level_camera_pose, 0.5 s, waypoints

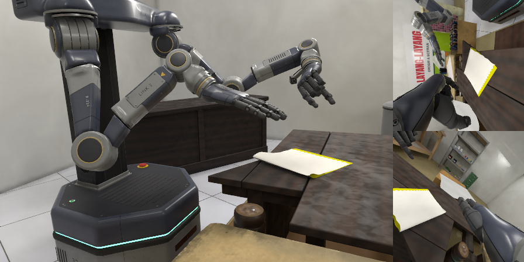R 109 171 703, 24 96 -13, 84 -27 -47, 30, tips 56 104 74, 27 143 96, 5 153 102, -18 145 98, -40 123 85. L 381 135 894, 40 71 -58, 83 0 56, 47, tips 15 -4 125, 15 -89 126, 6 -44 74, -10 -40 66, -21 -39 60. Camera 679, -1 22 97, 100 5 0
R527543426524596487584473453030t500500500i500500500m500500500r500500500l500500500 L595534473540571442583500556047t500500500i500500500m500500500r500500500l500500500

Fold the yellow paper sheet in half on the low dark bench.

done
